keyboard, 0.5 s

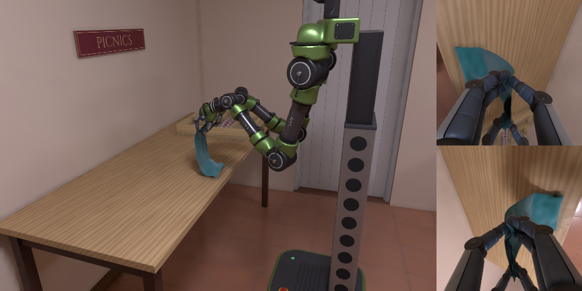R -68 486 1669, -49 86 11, 82 50 -28, 0, tips 0 -6 146, 12 5 147, -12 5 148. L -109 483 1551, -43 87 24, -81 -49 32, 0, tips 0 5 147, 12 -6 147, -12 -6 148. Base. Camera 726, -1 34 94, 100 3 0

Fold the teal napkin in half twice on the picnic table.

R> a25 f28 w9 L> a25 f27 w9
